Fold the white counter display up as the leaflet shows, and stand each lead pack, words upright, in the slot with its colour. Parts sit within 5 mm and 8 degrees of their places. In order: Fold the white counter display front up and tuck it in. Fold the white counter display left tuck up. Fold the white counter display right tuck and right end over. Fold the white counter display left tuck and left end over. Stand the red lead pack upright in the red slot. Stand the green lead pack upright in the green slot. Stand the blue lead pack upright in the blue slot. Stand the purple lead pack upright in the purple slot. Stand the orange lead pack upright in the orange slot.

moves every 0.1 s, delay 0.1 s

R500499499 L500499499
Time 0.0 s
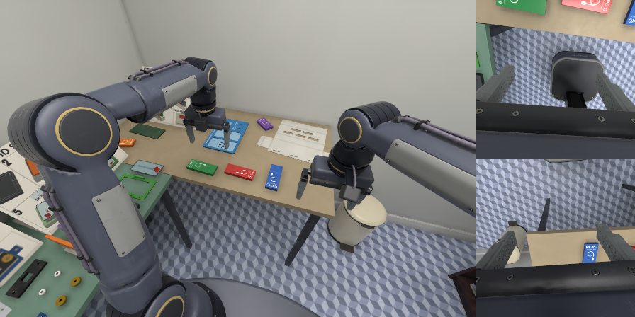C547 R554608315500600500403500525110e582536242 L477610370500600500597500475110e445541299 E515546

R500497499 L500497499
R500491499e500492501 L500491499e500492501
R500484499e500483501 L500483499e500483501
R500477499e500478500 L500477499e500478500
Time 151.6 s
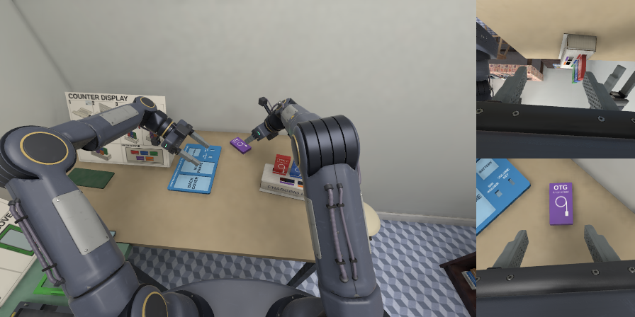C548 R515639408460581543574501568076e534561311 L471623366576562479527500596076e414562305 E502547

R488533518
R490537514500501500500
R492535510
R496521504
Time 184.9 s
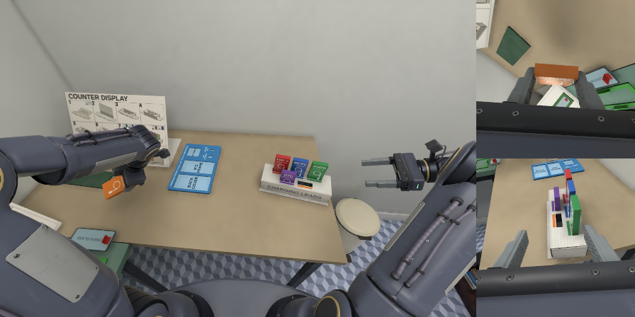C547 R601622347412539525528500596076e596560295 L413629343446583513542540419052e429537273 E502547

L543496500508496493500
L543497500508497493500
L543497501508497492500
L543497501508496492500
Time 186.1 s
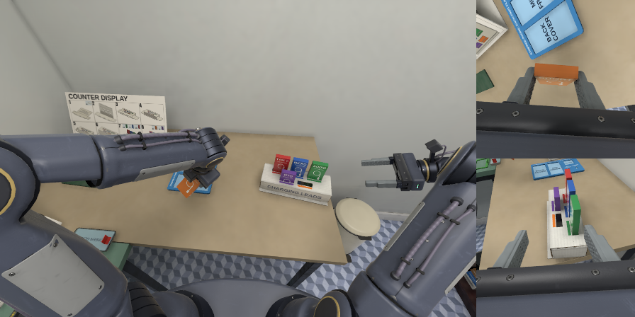C547 R601623347412539525528500596076e596560294 L471626345472589535570544444052e440535275 E502547

L543498500506496491500
L543498500506496491500
L543499501506497491500
L544499501506497490500
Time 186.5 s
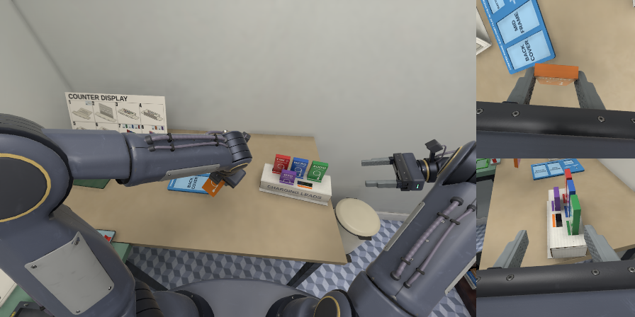C547 R601623347412539525528500596076e596560294 L490626345482589541579538452052e447536279 E502547

L544498501505496490500
L543498501505496490500
L544499501505496490500
L543499500505497490500
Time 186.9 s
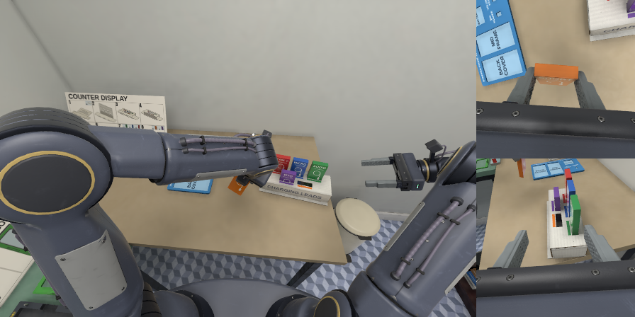C547 R600623347412539525528500596076e596560294 L510626346492588547587530460052e457537281 E502547

L543499500505497490500
L543499500505496489500
L544499501504496489500
L544498501504497489500
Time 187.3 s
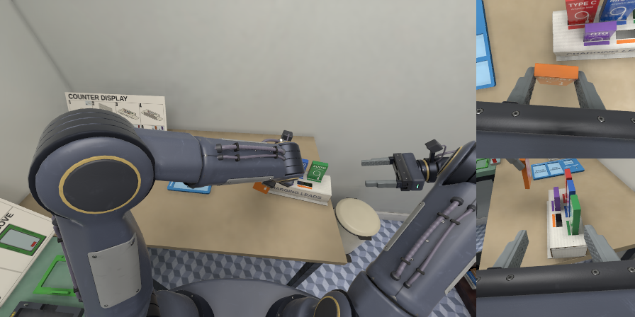C547 R600623347412539525528500596076e596560294 L530626347502585553593518467052e467539283 E502547

L543498501504497490500
L543498501504497489500
L543498501503497489500
L541498501503497490500
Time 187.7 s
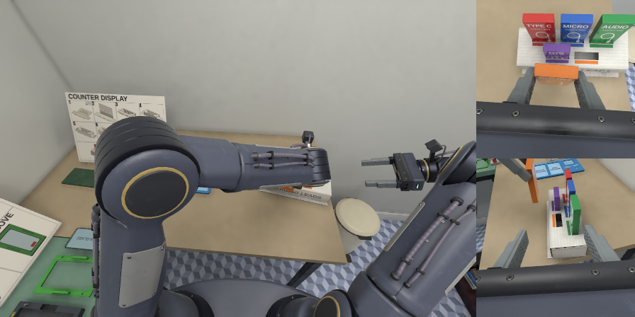C547 R600623347412539525528500596076e595559294 L549625348513581558596505472052e479542283 E502547

L535501504502499494500
L529505509501500497500
L518507514
L511508516
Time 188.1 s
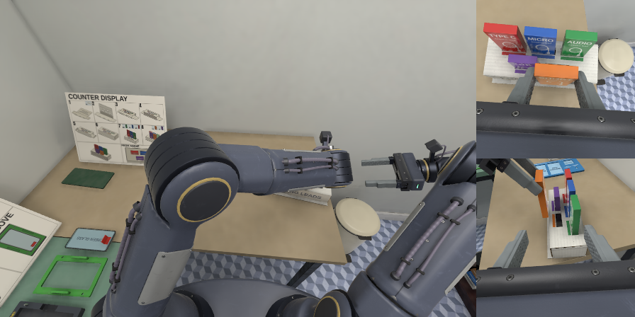C547 R600623347412539525528500596076e595559294 L562627352516579559597500474052e488548286 E502547

L506508514
L503509512
L501508509
L500507505
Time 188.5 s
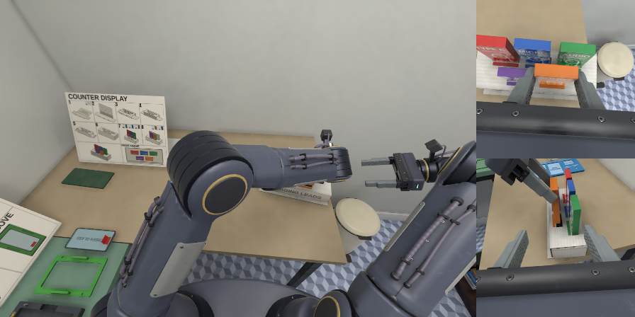C547 R600623347412539525528500596076e595559294 L564631358516579559597500474052e491552290 E502547

L500505501
L499504499
hold
hold
